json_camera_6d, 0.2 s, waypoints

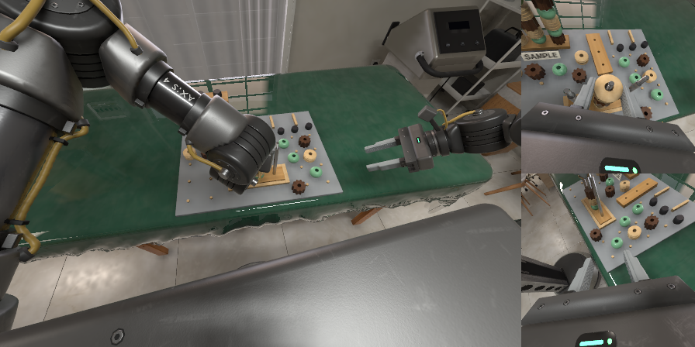R 306 -43 531, -75 22 63, 20 -83 52, 54. L -10 -66 556, 18 -28 94, 97 19 -12, 44. Camera 599, 0 -54 -84
{"right": {"position": [0.306, -0.043, 0.531], "rotation": [-0.633, -0.517, -0.576, 0.201, -0.828, 0.523], "gripper": 0.054}, "left": {"position": [-0.010, -0.066, 0.556], "rotation": [0.146, -0.940, -0.307, 0.973, 0.192, -0.124], "gripper": 0.044}}

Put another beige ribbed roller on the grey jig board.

{"right": {"position": [0.306, -0.043, 0.531], "rotation": [-0.634, -0.517, -0.576, 0.201, -0.828, 0.523], "gripper": 0.054}, "left": {"position": [-0.011, -0.078, 0.536], "rotation": [0.147, -0.940, -0.307, 0.973, 0.192, -0.124], "gripper": 0.041}}
